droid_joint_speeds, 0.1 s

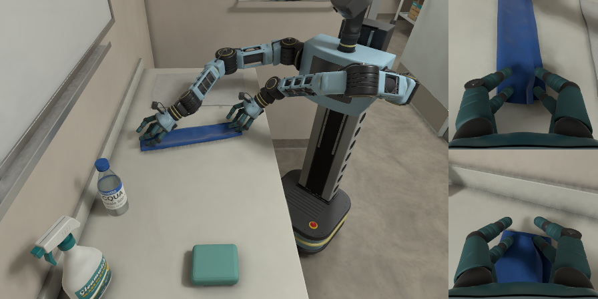R joints 81 46 -88 68 -150 49 -19, 748 -407 941, 80 -35 -49, -40 -92 0, 33, tips 19 -25 131, 19 24 131, -19 25 131, -19 -25 131. L joints 115 -8 -113 95 -116 41 1, 449 -219 941, 50 -50 -70, -60 -79 13, 34, tips 19 25 131, 19 -25 131, -19 -25 131, -19 25 131. Torso joints 629. Camera 1187 422 1657, -55 -51 -66, -69 73 1

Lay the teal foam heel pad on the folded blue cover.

[0.15, 0.20, 0.05, 0.20, 0.19, 0.10, -0.21, 0.69, 0.000, -0.012, -0.001, 0.000, 0.016, -0.001, 0.000, 0.000, 0.000, 0.000, 0.000, 0.000, 0.15, -0.05, 0.19, -0.07, 0.32, 0.10, -0.21, 0.70, 0.000, 0.000, 0.000, 0.000, 0.000, 0.000, 0.000, 0.000, 0.000, 0.000, 0.000, 0.000, 0.001]
